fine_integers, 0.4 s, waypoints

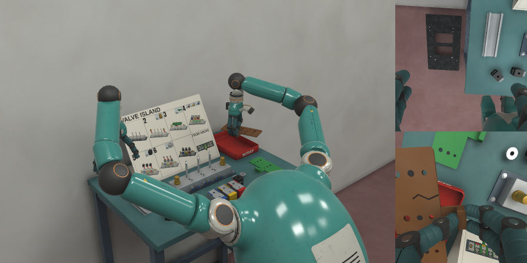R 564 -274 138, 0 1 -100, -39 92 1, 5, tips 0 -10 144, 12 12 146, -12 12 146. L 470 346 261, 0 0 -100, 0 -100 0, 126, tips 0 75 145, 12 -74 147, -12 -74 147. Base. Camera -750 920 1007, 72 -54 -44, -61 -79 -3
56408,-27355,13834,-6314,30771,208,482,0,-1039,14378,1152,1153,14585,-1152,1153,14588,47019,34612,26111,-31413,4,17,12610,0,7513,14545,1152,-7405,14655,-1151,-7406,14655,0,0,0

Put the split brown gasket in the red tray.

64560,-30114,10573,-214,31416,99,0,0,2504,11735,1151,-2142,12578,-1152,-2163,12684,47007,34608,26124,-31416,8,20,12610,0,7514,14544,1151,-7405,14655,-1152,-7406,14655,5,-3,0
